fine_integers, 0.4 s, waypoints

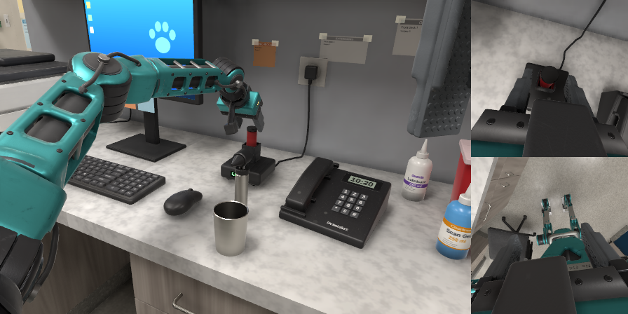R 344 42 378, 0 0 -100, 0 -100 0, 94. L 490 773 157, 47 53 -71, 75 -67 0, 52. Camera 187 -40 423, 29 88 -39, 95 -30 2
34394,4240,37756,-31416,-15,-6,9400,49016,77316,15686,-24156,-10812,-10018,5167

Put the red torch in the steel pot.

34409,4227,37756,-31416,-13,3,9400,50202,78768,13826,-24144,-10795,-10045,5167
